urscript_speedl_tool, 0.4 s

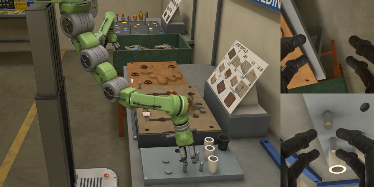R 203 785 1016, 26 96 -2, 9 -1 100, 27, tips 18 -22 146, 18 21 146, -18 21 146, -18 -21 146. L -210 695 2103, 0 100 0, -97 0 25, 63, tips 18 39 147, 18 -39 147, -18 -39 147, -18 39 147. Base. Camera 891, 0 43 90, 100 0 0

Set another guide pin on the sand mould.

speedl(in_tool([0.004, 0.003, 0.018, 0.00, 0.00, 0.00]), a=5) # right
rq_move(201) # right
set_thumb([0.000, 0.000, 0.000]) # right
set_index([0.000, 0.000, 0.000]) # right
set_middle([0.000, 0.000, 0.000]) # right
set_ring([0.000, 0.000, 0.000]) # right
speedl(in_tool([0.000, 0.000, 0.000, 0.00, 0.00, 0.00]), a=5) # left
rq_move(128) # left
set_thumb([0.000, 0.000, 0.000]) # left
set_index([0.000, 0.000, 0.000]) # left
set_middle([0.000, 0.000, 0.000]) # left
set_ring([0.000, 0.000, 0.000]) # left
set_base([0.000, 0.000, 0.000])
